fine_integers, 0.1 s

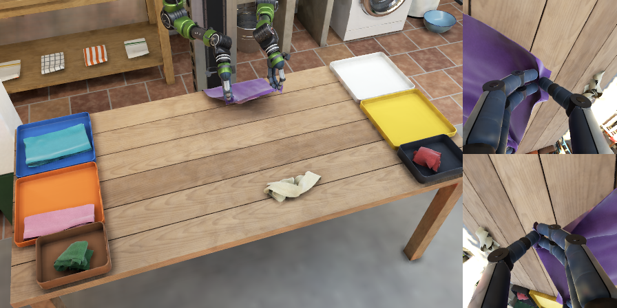R 520 -118 161, 39 0 -92, -89 24 -38, 0, tips 0 -9 146, 12 4 148, -12 4 147. L 520 114 161, 37 0 -93, 90 26 36, 0, tips 0 7 145, 12 -12 146, -12 -10 147. Base. Camera 1899 -563 1393, -64 21 -74, 32 95 0
51967,-11823,16074,-17274,22118,-3482,0,0,-876,14640,1151,405,14814,-1152,409,14733,52038,11449,16081,17130,22453,3331,25,0,664,14543,1151,-1182,14593,-1152,-960,14723,0,0,0

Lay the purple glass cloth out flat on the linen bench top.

51856,-11892,16107,-17257,22111,-3493,0,0,238,14169,1151,-523,14405,-1151,-347,14399,51936,11404,16153,17120,22442,3360,0,0,-97,14198,1151,-815,14469,-1152,-157,14419,2142,27,12
